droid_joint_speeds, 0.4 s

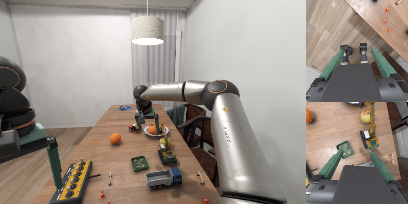R joints -28 136 17 78 -71 76 -110, 487 -520 982, 16 -38 -91, -89 -46 4, 80. L joints 117 -7 -79 60 -69 109 -107, 405 -71 1037, 0 0 -100, 0 -100 0, 80. Torso joints 202. Camera 99 -72 1274, 61 -75 -24, -78 -63 0

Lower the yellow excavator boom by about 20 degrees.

[-0.43, 0.04, 0.26, -0.44, -0.15, 0.02, 0.21, 0.00, 0.00, 0.00, 0.00, -0.01, 0.00, 0.00, 0.00, 0.00, -0.002]
